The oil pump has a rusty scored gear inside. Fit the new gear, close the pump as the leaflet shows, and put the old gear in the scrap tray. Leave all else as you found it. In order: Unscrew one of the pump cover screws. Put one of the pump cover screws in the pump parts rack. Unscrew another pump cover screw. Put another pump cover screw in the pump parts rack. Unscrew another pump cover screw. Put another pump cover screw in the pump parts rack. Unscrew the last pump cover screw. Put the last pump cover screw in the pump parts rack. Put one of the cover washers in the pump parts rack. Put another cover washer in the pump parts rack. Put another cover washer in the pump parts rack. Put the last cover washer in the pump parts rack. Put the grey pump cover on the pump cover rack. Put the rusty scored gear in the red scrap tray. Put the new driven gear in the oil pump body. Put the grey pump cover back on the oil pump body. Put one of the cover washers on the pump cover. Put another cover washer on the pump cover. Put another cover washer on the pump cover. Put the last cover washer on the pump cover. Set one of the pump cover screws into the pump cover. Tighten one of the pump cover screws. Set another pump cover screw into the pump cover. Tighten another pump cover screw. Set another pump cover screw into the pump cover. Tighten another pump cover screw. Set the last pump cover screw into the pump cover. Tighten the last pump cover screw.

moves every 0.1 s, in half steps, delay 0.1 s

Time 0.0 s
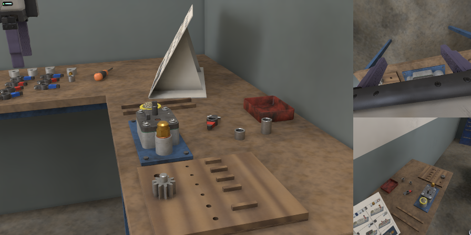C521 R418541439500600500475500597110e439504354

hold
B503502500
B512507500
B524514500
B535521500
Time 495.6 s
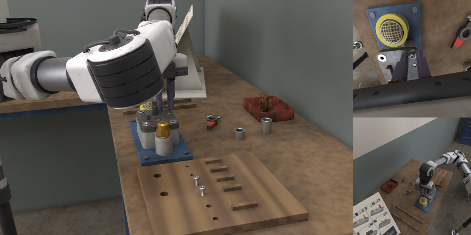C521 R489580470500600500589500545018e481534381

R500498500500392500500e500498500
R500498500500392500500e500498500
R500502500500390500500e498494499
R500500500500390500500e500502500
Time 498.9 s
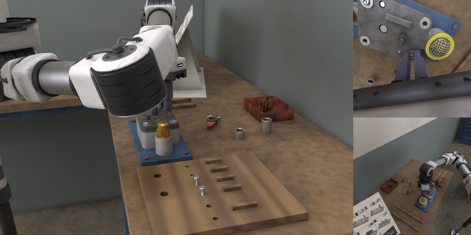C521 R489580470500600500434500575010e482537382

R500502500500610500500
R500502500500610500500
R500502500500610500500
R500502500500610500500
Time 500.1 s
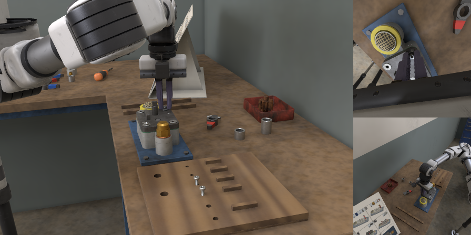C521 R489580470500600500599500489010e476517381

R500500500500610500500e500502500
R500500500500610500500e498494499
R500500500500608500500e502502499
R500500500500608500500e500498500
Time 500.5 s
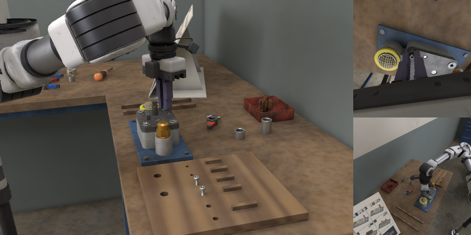C521 R489580471500600500561500421010e475517381

R500500500500610500500e502508499
R500500500500610500500e500500500
R500500500500610500500e500498500
R501502498500610500500e500500500
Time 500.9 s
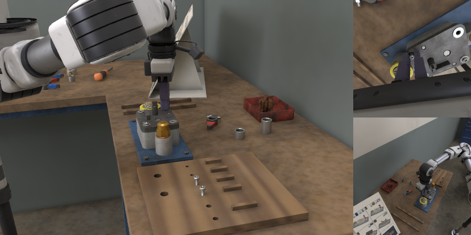C521 R489580471500600500486500401010e476517381

R501502498500604500500e496492501
R500502500500592500500e502506501
R500500500500574500500e504510499
R500500500500552500500e500502500
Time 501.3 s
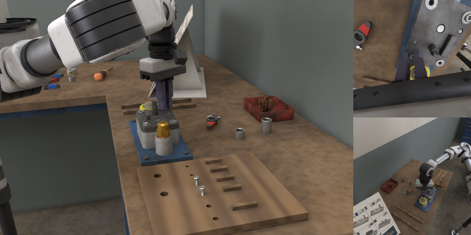C521 R489580471500600500424500435010e475517381

R500500500500530500500
R500500500500514500500
hold
hold
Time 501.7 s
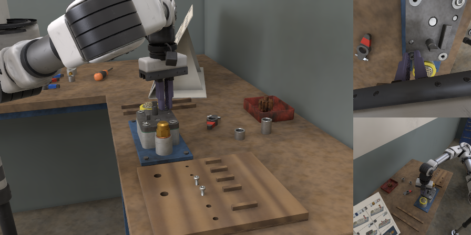C521 R489580471500600500413500451010e475517381

R500500500500498500514
R500500500500498500508
hold
hold
hold
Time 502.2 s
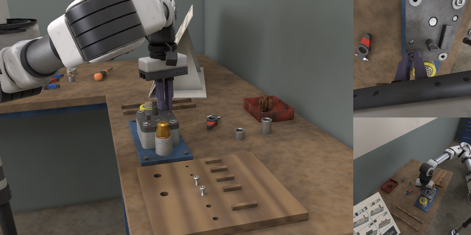C521 R489580471500600500413500450010e475517381

hold
hold
R500500500500490500500
R500500500500476500500
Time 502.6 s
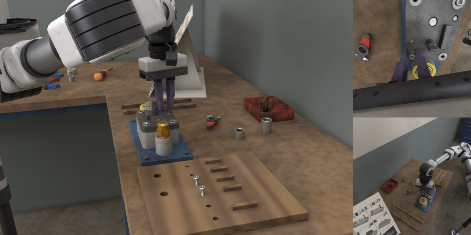C521 R489580471500600500414500450018e475517381

R500500500500452500500
R500502500500432500500
R500502500500412500500
R498500499500398500500
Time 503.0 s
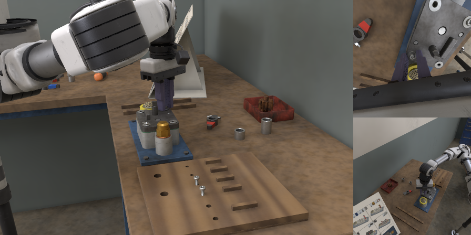C521 R489580471500600500447500415018e477522381

R500500500500392500500e516544500
R500500500500392500500e516546502
R500502500500392500500e513540504
R500502500498390499500e513538506
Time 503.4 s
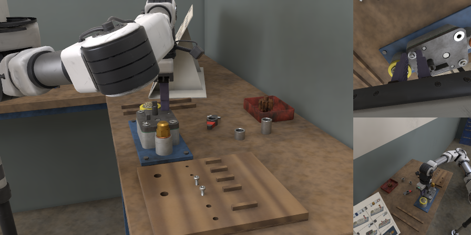C521 R489580471500600501513501401018e480529381

R500500500500390500500
R500500500500390500500e502512501
R500500500500392500500e498494499
R500500500500392500500e502504501
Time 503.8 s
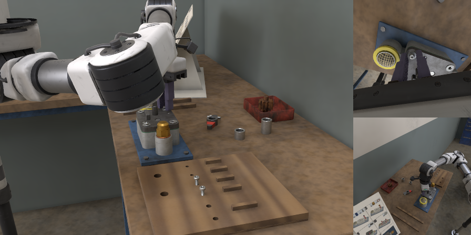C521 R489580470500600500581500441018e481535381

R502500501500390500500e499494498
R500500500500390500500e498494499
R501500498500392500500e502512501
R500500500500390500500e500500500
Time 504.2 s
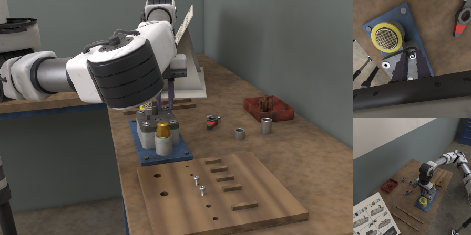C521 R489580470500600500597500526018e481535381

R500502500500390500500e498494499
R500500500500390500500e503510503
R500500500500392500500e500498500
R499500502500392500500e500494500
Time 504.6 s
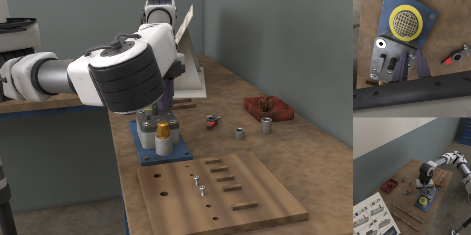C521 R489580470500600500557500582018e481536381

R498500501500390500500e501502502
R500500500500390500500e498494499
R500502500500390500500
R500500500500392500500e501508502
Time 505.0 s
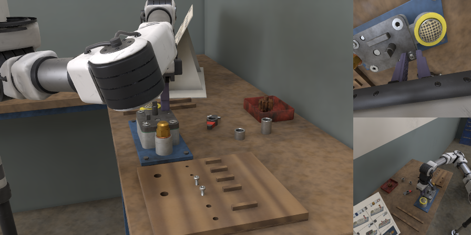C521 R489580470500600500481500598018e481534381

R500500500500392500500e498492501
R500500500500392500500e499496502
R500500500500400500500
R500500500500414500500
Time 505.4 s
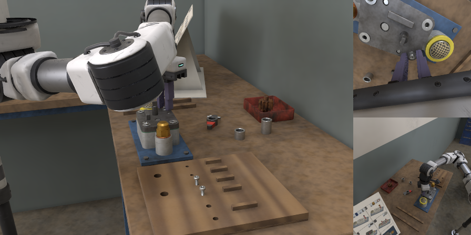C521 R489580470500600500417500555018e481535381

R500500500500438500500
R500500500498460499500
R500500500500480500500
R500500500500492500500
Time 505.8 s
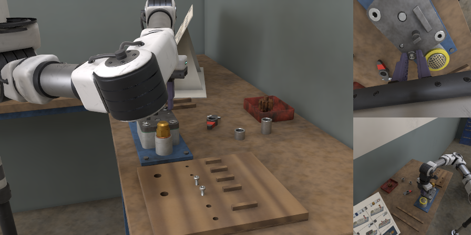C521 R489580471500600500402500518018e483539382

hold
hold
R500500500500502500482
hold
hold
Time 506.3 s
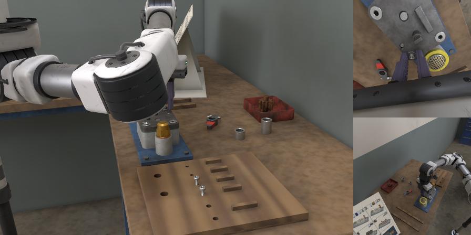C521 R489580470500600500401500517018e483539382

hold
hold
hold
hold
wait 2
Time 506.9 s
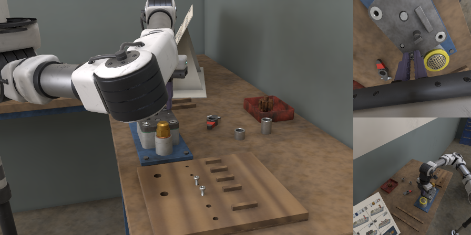C521 R489580470500600500401500517010e483539382

R500500500500510500500
R500500500500524500500
R500500500500548500500
R500500500500568500500
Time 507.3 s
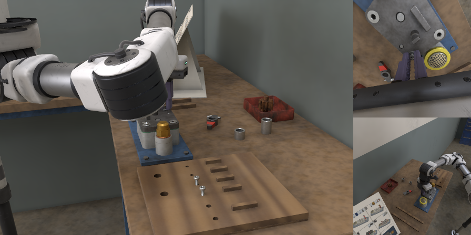C521 R489580470500600500404500529010e482538382

R498500499500588500500
R498500499500602500500
R498500499500608500500
R498500499500608500500
